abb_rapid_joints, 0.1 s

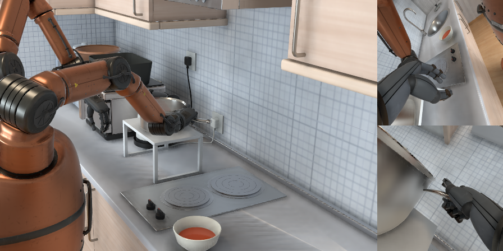R joints -35 94 -29 59 5 -43 26, 680 197 201, 55 48 -68, 73 13 67, 0, tips 45 84 65, 19 33 52, 4 34 49, -10 34 45. L joints 50 26 22 136 -136 -14 44, 335 221 227, 0 0 -100, -51 86 0, 24, tips 13 -21 104, 20 -58 105, 5 -57 105, -8 -34 55. Torso joints 343. Camera -174 -1294 776, 47 82 -32, 87 -49 1
T_ROB_R: MoveAbsJ [-34.9,94.4,-28.8,58.9,4.8,-42.8,25.8], vmax, fine, tool0;
T_ROB_R: g_MoveTo 0.0;
T_ROB_R: Set_thumb [45.3,83.6,64.9];
T_ROB_R: Set_index [18.8,32.8,52.3];
T_ROB_R: Set_middle [3.8,33.9,49.1];
T_ROB_R: Set_ring [-10.4,34.4,45.0];
T_ROB_L: MoveAbsJ [49.7,26.1,22.4,135.7,-135.6,-14.4,44.2], vmax, fine, tool0;
T_ROB_L: g_MoveTo 24.2;
T_ROB_L: Set_thumb [13.0,-20.8,104.3];
T_ROB_L: Set_index [20.1,-58.0,105.3];
T_ROB_L: Set_middle [5.4,-57.3,105.4];
T_ROB_L: Set_ring [-8.4,-34.1,55.0];
Set_torso [342.9];

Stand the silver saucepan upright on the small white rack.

T_ROB_R: MoveAbsJ [-35.3,93.5,-29.3,59.7,4.2,-40.4,25.4], vmax, fine, tool0;
T_ROB_R: Set_thumb [50.3,81.6,65.9];
T_ROB_R: Set_index [19.5,36.4,48.3];
T_ROB_R: Set_middle [3.9,37.1,46.5];
T_ROB_R: Set_ring [-10.4,36.5,42.5];
T_ROB_L: MoveAbsJ [49.6,26.1,22.4,135.7,-135.6,-14.3,44.2], vmax, fine, tool0;
T_ROB_L: g_MoveTo 24.1;
T_ROB_L: Set_thumb [13.0,-20.5,104.5];
T_ROB_L: Set_index [20.1,-58.6,105.3];
T_ROB_L: Set_middle [5.4,-57.2,105.4];
T_ROB_L: Set_ring [-8.4,-33.8,54.2];
